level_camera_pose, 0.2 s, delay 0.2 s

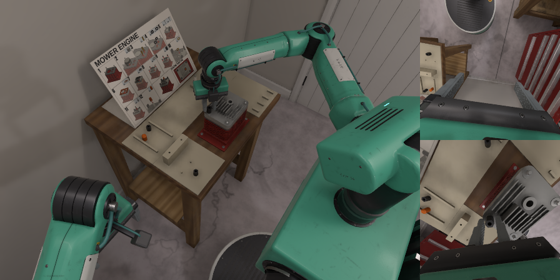R 32 815 685, 0 100 0, 97 0 25, 24. L -173 642 169, 0 100 0, -58 0 -82, 110. Base. Camera 971, 4 83 55, 100 -4 0
R508704421500600500597500525024 L457660292500600500442500418110 B500500500

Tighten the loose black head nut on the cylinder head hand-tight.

R508704421499600499541501591024
